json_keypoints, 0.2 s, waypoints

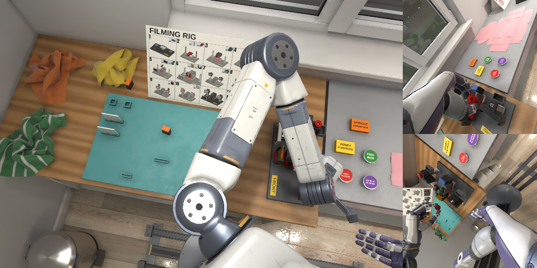R 365 -130 278, -47 88 4, 19 15 -97, 96, tips 15 -12 123, 21 106 124, 4 106 125, -13 107 122, -28 104 102. L 409 65 228, 1 -2 -100, -100 -4 -1, 16, tips 14 -31 124, 24 -63 125, 6 -62 125, -10 -43 56, -22 -42 51. Base. Camera 38 188 1139, 21 23 -95, 74 -68 0
{"right": {"points": [421.5, -235.7, 273.2, 353.9, -138.4, 334.4, 376.1, -121.4, 221.8], "thumb": [15.0, -12.0, 123.1], "index": [21.1, 105.7, 124.2], "middle": [4.0, 106.2, 125.3], "ring": [-12.5, 106.7, 121.6], "little": [-28.1, 104.4, 102.2]}, "left": {"points": [407.8, 67.4, 347.8, 390.6, 64.7, 227.7, 426.9, 66.2, 227.9], "thumb": [14.4, -31.3, 124.0], "index": [24.0, -63.0, 125.4], "middle": [5.9, -62.3, 125.3], "ring": [-10.1, -43.2, 55.6], "little": [-22.1, -42.0, 50.6]}, "base": [0.0, 0.0, 0.000]}

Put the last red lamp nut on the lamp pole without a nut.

{"right": {"points": [421.2, -235.5, 272.9, 353.8, -138.3, 334.1, 375.9, -121.2, 221.5]}, "left": {"points": [401.9, 54.4, 351.3, 392.1, 52.1, 231.3, 413.8, 52.8, 231.5], "thumb": [16.6, -48.2, 118.2], "index": [22.4, -53.7, 122.5], "middle": [5.8, -54.9, 122.2], "ring": [-10.2, -43.5, 55.5], "little": [-21.3, -41.2, 51.3]}}
